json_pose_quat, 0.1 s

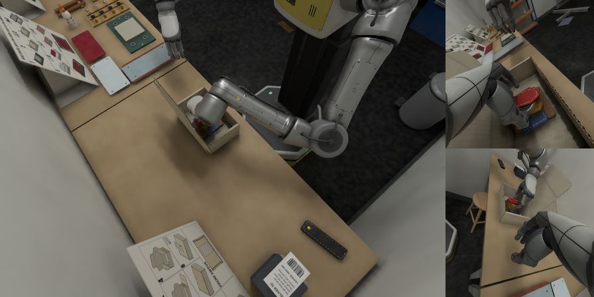R 472 -270 943, 0 0 -100, 53 85 0, 31, tips 15 27 134, 25 74 136, 7 74 135, -11 74 131. L 558 -4 867, -9 -2 -100, -2 100 -2, 40, tips 13 -12 129, 16 -89 130, 7 -47 80, -11 -43 71. Base. Camera 775 445 1654, -21 -34 -91, -78 62 -5
{"right": {"position": [0.472, -0.270, 0.943], "rotation": [0.000, -0.274, -0.962, -0.001], "gripper": 0.031, "thumb": [0.015, 0.027, 0.134], "index": [0.025, 0.074, 0.136], "middle": [0.007, 0.074, 0.135], "ring": [-0.011, 0.074, 0.131]}, "left": {"position": [0.558, -0.004, 0.867], "rotation": [0.043, 0.007, -0.999, 0.011], "gripper": 0.040, "thumb": [0.013, -0.012, 0.129], "index": [0.016, -0.089, 0.130], "middle": [0.007, -0.047, 0.080], "ring": [-0.011, -0.043, 0.071]}, "base": [0.000, 0.000, 0.000]}

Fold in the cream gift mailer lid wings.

{"right": {"thumb": [0.014, 0.027, 0.134], "index": [0.025, 0.074, 0.135]}, "left": {"position": [0.558, -0.004, 0.868], "index": [0.016, -0.088, 0.130]}}
